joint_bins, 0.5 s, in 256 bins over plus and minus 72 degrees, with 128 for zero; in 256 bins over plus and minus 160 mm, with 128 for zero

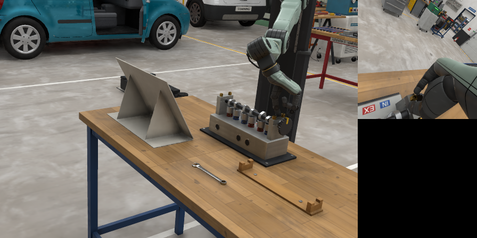R joints 9 61 39 37 -105 -93, 762 6 1045, 0 0 -100, -4 100 0, 8, tips 19 37 148, 21 76 150, 8 52 89, -14 48 79. Torso joints 703. Base. Camera 2314 -58 1549, -92 -20 -35, -23 97 7

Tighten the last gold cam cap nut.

128 128 127 128 129 128 0 128 133 128 129 122 128 128 128 128 128 128 128 128 128 128 128
